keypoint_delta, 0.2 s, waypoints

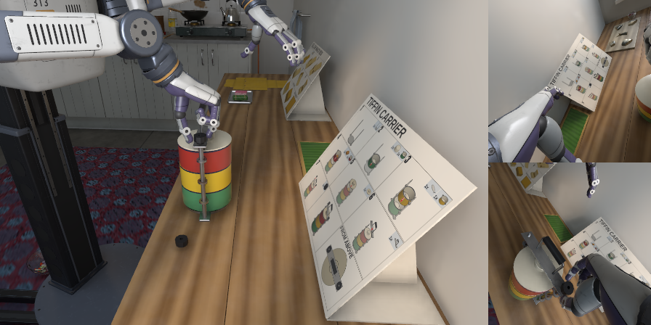R -88 257 604, 0 100 0, 90 0 43, 17, tips 13 24 125, 19 68 125, 6 45 69, -10 42 62, -22 40 56. L 62 160 854, 0 100 0, -75 0 66, 96, tips 15 35 108, 21 -128 108, 4 -128 109, -12 -129 106, -31 -124 85. Base. Camera 473, 0 47 88, 100 -1 0

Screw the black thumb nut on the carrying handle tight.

R500500500509501504491501496t486508500i512493500m500500499r500500500l500500500 L500500500t500500500m500500500r500500500l500500499
